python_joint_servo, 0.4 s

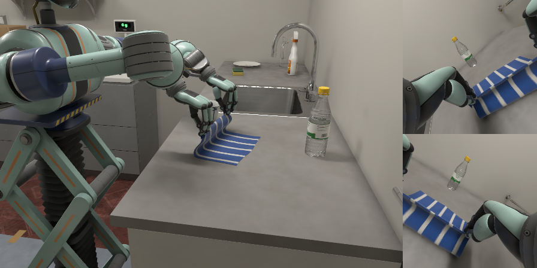R joints 102 0 -104 111 -122 101 -55, 463 77 997, 18 -5 -98, 95 -24 18, 0, tips 14 41 124, 21 49 125, 3 48 125, -12 47 122. L joints 63 75 -65 129 51 -57 47, 511 277 997, 18 -3 -98, -95 25 -18, 0, tips 15 -40 125, 22 -50 126, 5 -48 125, -12 -46 122. Torso joints 407. Camera 631 -856 1367, -17 91 -37, 98 19 0
right.servo_j([1.788, -0.006, -1.813, 1.937, -2.137, 1.768, -0.955])
right.gripper.move(0.000)
right.move_thumb(0.014, 0.041, 0.124)
right.move_index(0.021, 0.049, 0.125)
right.move_middle(0.003, 0.048, 0.125)
right.move_ring(-0.012, 0.047, 0.122)
left.servo_j([1.106, 1.315, -1.131, 2.257, 0.885, -1.000, 0.816])
left.gripper.move(0.000)
left.move_thumb(0.015, -0.040, 0.125)
left.move_index(0.022, -0.050, 0.126)
left.move_middle(0.005, -0.048, 0.125)
left.move_ring(-0.012, -0.046, 0.122)
torso.move(0.407)

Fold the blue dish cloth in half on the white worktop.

right.servo_j([1.751, -0.012, -1.962, 1.873, -2.324, 1.722, -0.920])
right.move_thumb(0.022, 0.086, 0.095)
right.move_index(0.018, 0.021, 0.109)
right.move_middle(0.006, 0.035, 0.118)
left.servo_j([0.986, 1.219, -1.144, 2.152, 0.601, -0.843, 0.920])
left.move_thumb(0.022, -0.089, 0.095)
left.move_index(0.018, -0.021, 0.109)
left.move_middle(0.005, -0.034, 0.117)
